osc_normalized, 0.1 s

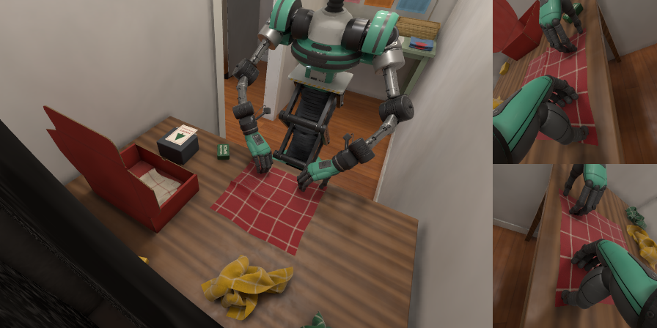R 582 -7 15, 1 1 -100, 38 93 1, 52, tips 14 13 124, 21 80 126, 4 80 125, -13 81 121, -28 83 109. L 575 204 15, 1 0 -100, -39 92 -1, 52, tips 15 -13 124, 21 -81 125, 4 -80 125, -13 -81 122, -27 -83 109. Base. Camera 1219 277 694, -62 -34 -70, -51 86 4

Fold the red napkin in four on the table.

[0.004, 0.004, 0.003, 0.000, 0.000, 0.000, 0.06, 0.001, 0.015, 0.000, 0.000, -0.024, 0.000, 0.000, -0.020, 0.000, 0.000, -0.016, 0.000, 0.000, -0.013, 0.000, 0.002, -0.004, -0.003, 0.000, 0.000, 0.000, 0.05, -0.001, -0.016, 0.000, 0.000, 0.016, 0.000, 0.000, 0.016, 0.000, 0.000, 0.015, 0.000, 0.000, 0.012, 0.000, 0.000, 0.000, 0.000]
